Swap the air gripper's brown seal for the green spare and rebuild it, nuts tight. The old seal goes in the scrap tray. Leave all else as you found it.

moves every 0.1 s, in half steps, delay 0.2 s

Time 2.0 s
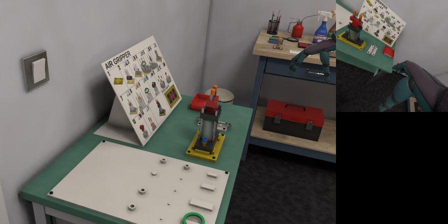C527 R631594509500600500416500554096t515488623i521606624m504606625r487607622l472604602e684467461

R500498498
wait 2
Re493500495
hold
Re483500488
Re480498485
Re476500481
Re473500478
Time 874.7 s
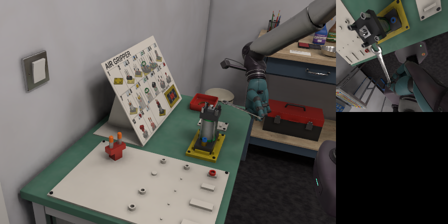C527 R579612462515513402497599512000t515541624i516554625m506545563r490543556l478542551e619522457

R513498552500450500500
R511498554500448500500
R509500554500448500500
R505500553500448500500
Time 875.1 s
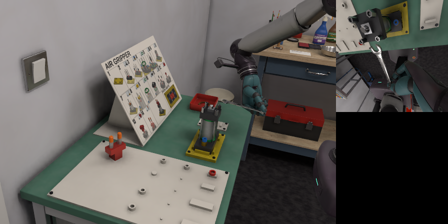C527 R583612470542513410494599511000t515541624i516554625m506545563r490543556l478542551e614526462

R501500553500450500500
R497500552500450500500
R493500554500450500500
R491502551500450500500
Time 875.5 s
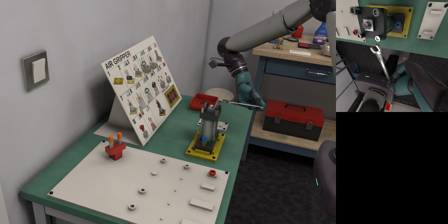C527 R584612480565513425491599509000t515541624i516554625m506545563r490543556l478542551e608530466

R490504545500456500500
R491508537500464500500
R495522526500476500500
R498532514
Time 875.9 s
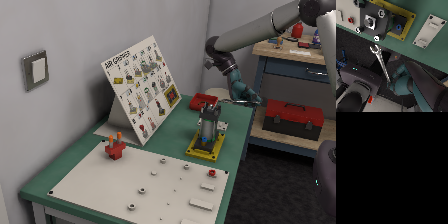C527 R583613488581513443489599507000t515541624i516554625m506545563r490543556l478542551e603534469

R501528504
R502516500
hold
hold
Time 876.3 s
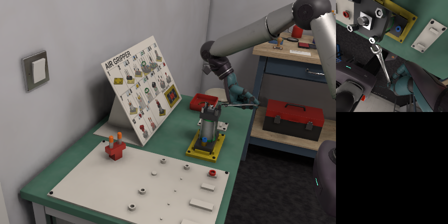C527 R583617490585512448489599506000t515541624i516554625m506545563r490543556l478542551e601536470

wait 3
R502500498500504498500
R501500496501508496500
R499502494
R495500493500506498500
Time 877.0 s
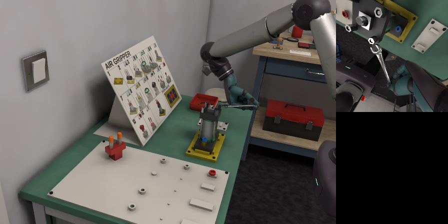C527 R583617490584512447490599506000t515541624i516554625m506545563r490543556l478542551e601536471

R491500491
R489498491
R487498490
R487498492
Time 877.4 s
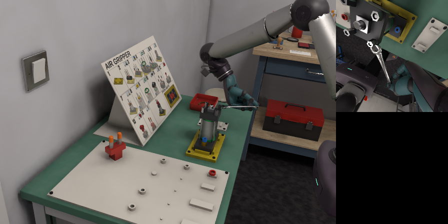C527 R581618489583511445491599507000t515541624i516554625m506545563r490543556l478542551e600537471

R491500493
hold
hold
hold
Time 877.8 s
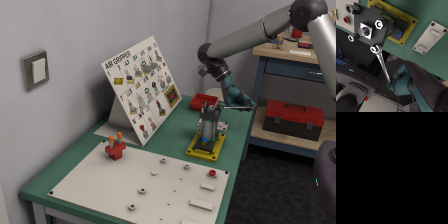C527 R579618488582511445491599507000t515541624i516554625m506545563r490543556l478542551e599537470

hold
hold
hold
hold
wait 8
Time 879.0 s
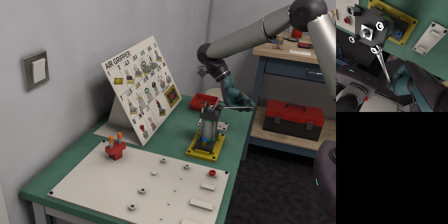C527 R579618488582511445491599507000t515541624i516554625m506545563r490543556l478542551e599537470

hold
R502502498498502504500
R504506497495506507500
R505508495495508509500
R505508493495510511500
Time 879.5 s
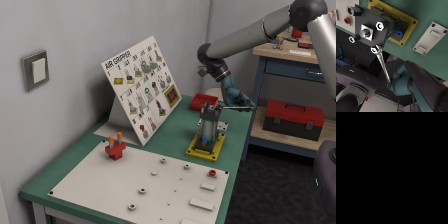C527 R579618487582512444490599506000t515541624i516554625m506545563r490543556l478542551e600537471

R505508491495510511500
R505506489497510508500
R506504487498512504500
R506502487500514502500
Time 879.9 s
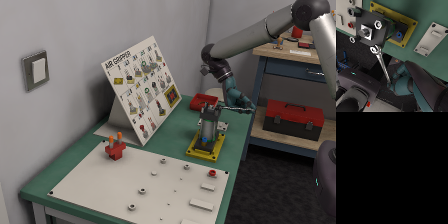C527 R580620486578514439485599504000t515541624i516554625m506545563r490543556l478542551e602536471

R506500487500514502500
R506500485500514500500
R506498483500514500500
R507498481500514500500
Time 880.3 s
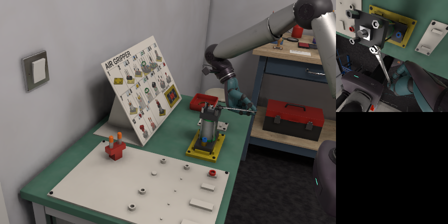C527 R580620484573515433484599505000t514541624i516554625m506545563r490543556l478542551e603535471

R507498481500516500500
R500498502500496500500
R499500506
R499500504
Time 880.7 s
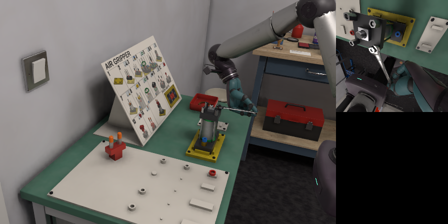C527 R580620483569515429485599506000t514542624i516554625m506545563r490543556l478542551e604534471

hold
hold
hold
R503498490500504502500t502510497i503486494
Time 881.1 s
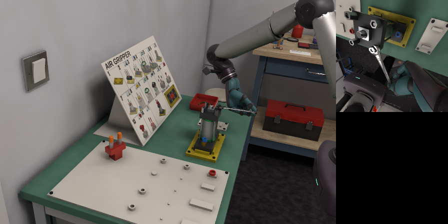C527 R580620484572515432485599505000t515541624i516554625m506545563r490543556l478542551e603535471

R506498485500508502500
R506498485
hold
hold
hold
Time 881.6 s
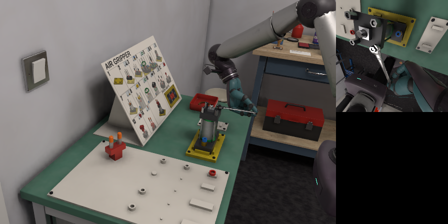C527 R580620483569515430484599506000t515541624i518554625m506545563r490543556l478542551e604534470

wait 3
R504500486500504500500
R505500480500508500500
R505498480498508500500
hold
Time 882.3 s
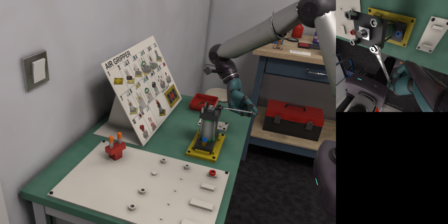C527 R580620482568515428484599506000t515541624i518554625m506545563r490543556l478542551e605534470

hold
R501498492500502500500
hold
hold
hold
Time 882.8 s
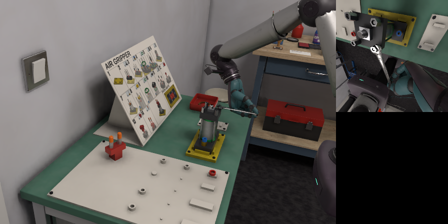C527 R580620481566515427485599506000t515541624i518554625m506545563r490543556l478542551e605533470

R500498498500494500500
R499498504500488500500
R501498508500482500500
R502496512500482498500
R509488511501486496500
R517478512503492492500
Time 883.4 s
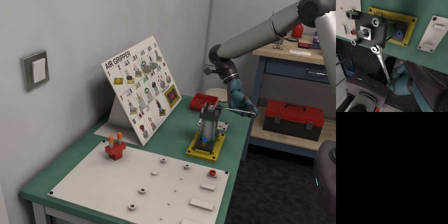C527 R580620482571515431485599505000t516541624i518554625m506545563r490543556l478542551e604534470

R521464509504496488500
R520454503506500487500
R512460483503510490500
R507472463503520494500
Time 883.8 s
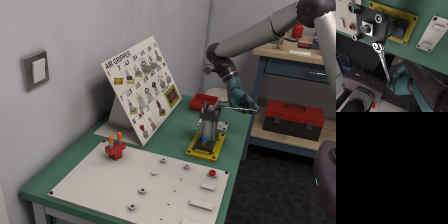C527 R583616484574512434489599506000t516541624i518553625m506545563r490543556l478542551e604533469

R503486442500528498500
R499492431500534498500t502511496i501487495
R496496423500536500500
R494500423500538500500
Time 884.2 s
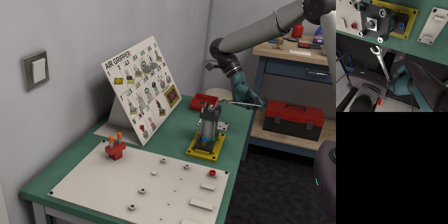C527 R583612477568511427493599508000t516541625i518553625m506545563r490543556l478542551e607530465

R495506431500534500500
R495514443500528500500
R497524463500518500500
R499532480
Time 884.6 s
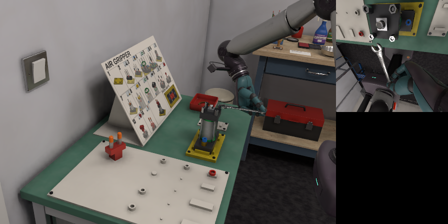C527 R581612465552510415495599509000t517541624i518553625m506545563r490543556l478542551e611526460

R499526492
hold
R502506498
hold
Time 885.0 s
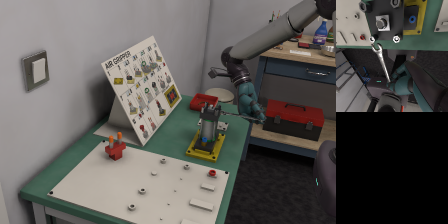C527 R581617462547510413496599509000t517541624i518553625m506545563r490543556l478542551e610527461

hold
Rt500511496
hold
hold
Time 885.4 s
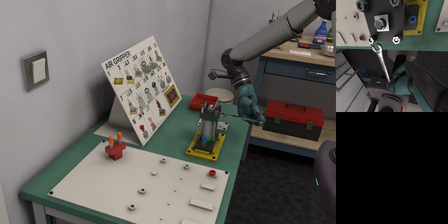C527 R581617462547510412496599510000t517541624i518553625m506545563r490543556l478542551e610527461

hold
R501500506498498504500
R498502512495496507500
R496502514495494507500
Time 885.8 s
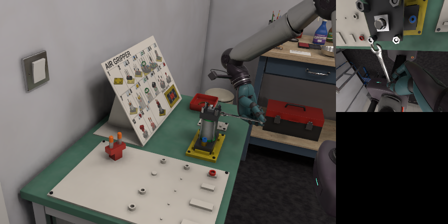C527 R581617462547510413496599509000t516541624i518553625m506545563r490543556l478542551e610527461

R493502511495494507500
R489500507
R486500502
R484500500
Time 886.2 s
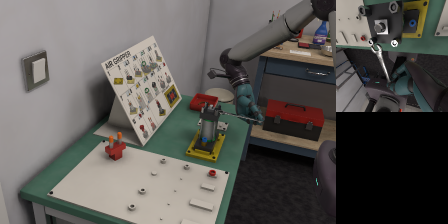C527 R579618464550510414492599506000t516541624i518553625m506545563r490543556l478542551e609528463

R484498500
hold
hold
hold
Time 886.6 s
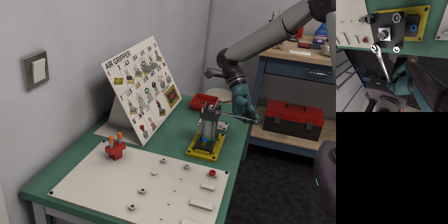C527 R577618464550510414491599506000t516541624i518554625m506545563r490543556l478542551e608529463

hold
hold
hold
R502500498
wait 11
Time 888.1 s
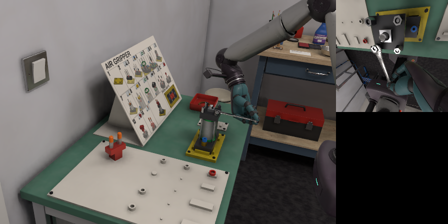C527 R577618464550510414491599506000t516541624i518554625m506545563r490543556l478542551e608529464

R501504494502506502500
R502510488504512502500
R501512480503522506500
R499512474503528510500
R498510469503534510500
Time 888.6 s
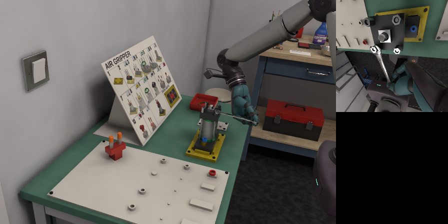C527 R576619462545511411490599508000t516541624i518553625m506545563r490543556l478542551e609528463

R494506465501536506500
R492502465502536502500
R492500465500536500500
R490500466500536500500
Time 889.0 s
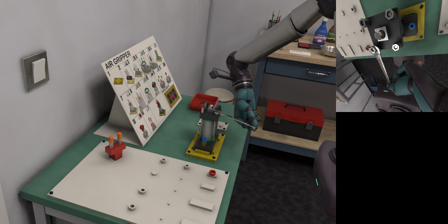C527 R574620457527514405488599511000t516541624i518553625m506545563r490543556l478542551e613525460

R488498466500536500500
R488498468500536500500
R486498468500536500500
R484500470500536500500
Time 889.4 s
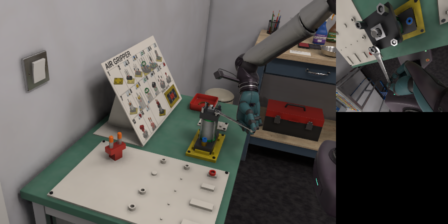C527 R571620452508514401491599513000t516541624i518553625m506545563r490543556l478542551e617523456

R483500472500534500500
R485500476500530500500
R486498480500524500500
R492498487500516500500
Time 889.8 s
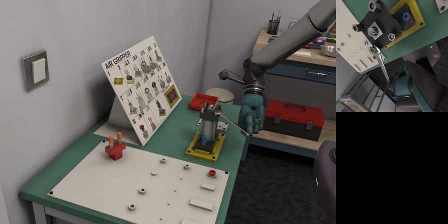C527 R568620448489514401493599514000t516541624i518553625m506545563r490543556l478542551e620521452

hold
hold
hold
hold
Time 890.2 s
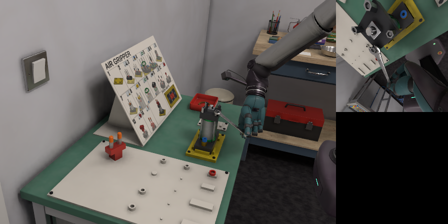C527 R566620446483514402494599515000t516541624i518553625m506545563r490543556l478542551e621520451

hold
R502500498
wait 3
R508498503502494502500
R511498507502488502500
R517494508500484500500
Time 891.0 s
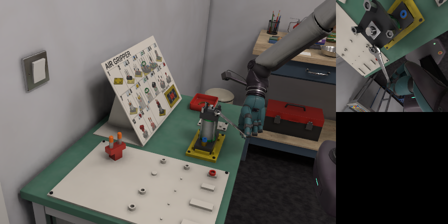C527 R566620446483514402494599515000t516541624i518553625m506545563r490543556l478542551e621520451

R520490505498484498500
R520480501497490494500
R521468495495494491500
R521460497493494489500
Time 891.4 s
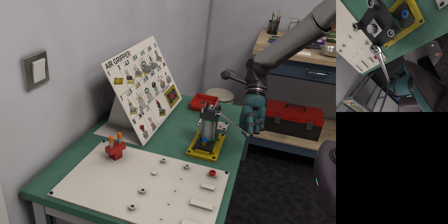C527 R569619447491513401494599514000t516541624i518553625m506545563r490543556l478542551e621520451

R520460503493490489500
R522470517495480493500
R522482529499468496500
R523490539500458498500
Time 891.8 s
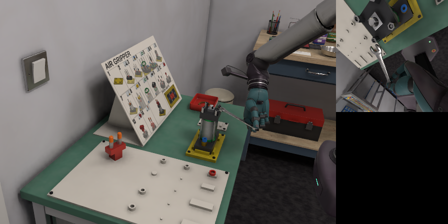C527 R573613447497511401499599511000t516541624i518553625m506545563r490543556l478542551e622519450

R522496545500452500500
R520496549500450500500
R517498553500450500500
R515498554500450500500
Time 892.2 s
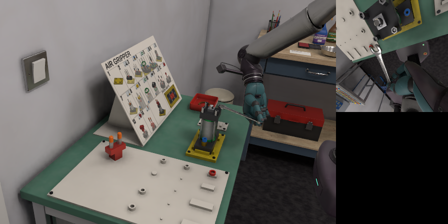C527 R577612454521511403497599510000t516541624i518553625m506545563r490543556l478542551e618522455

R511500554500448500500
R509500554500448500500
R505500555500448500500
R501500555500450500500
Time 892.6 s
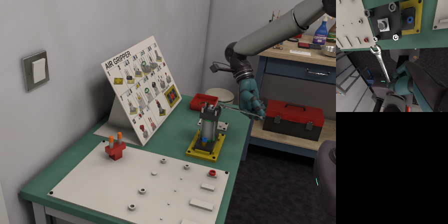C527 R580612463547511412495599509000t516541624i518553625m506545563r490543556l478542551e612526460

R497500554500450500500
R493500552500450500500
R491502551500450500500
R492504545500456500500
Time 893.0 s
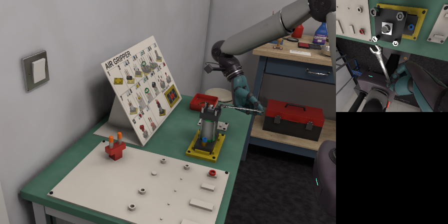C527 R580612473569511429492599508000t516541624i518553625m506545563r490543556l478542551e606530464

R493508537500464500500
R495520526500476500500
R498532514
R499528506
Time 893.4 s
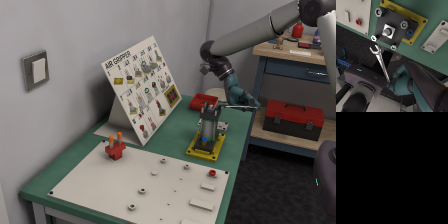C527 R579614480583510445491599506000t516541624i518553625m506545563r490543556l478542551e602533466

R502518502
hold
hold
hold
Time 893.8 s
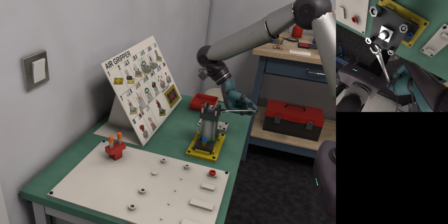C527 R579617481584510447491599505000t516541624i518553625m506545563r490543556l478542551e600535467

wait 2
R501498494502506500500
R502500488502510500500
R500500486502510500500
R498500486502508500500
R492500487
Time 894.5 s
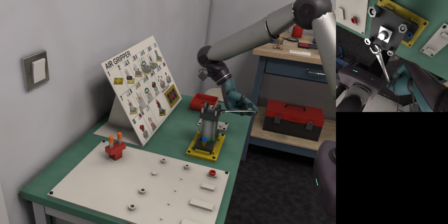C527 R579618480582511444491599507000t516541624i518553625m506545563r490543556l478542551e600535467

R487500488
R485498490
R485498490
hold
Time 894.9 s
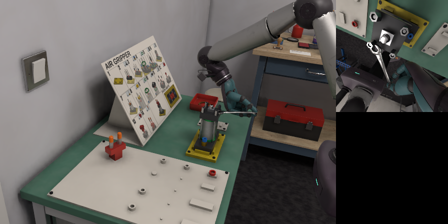C527 R578618478581511442492599508000t516541624i518553625m506545563r490543556l478542551e600535466

hold
hold
hold
hold
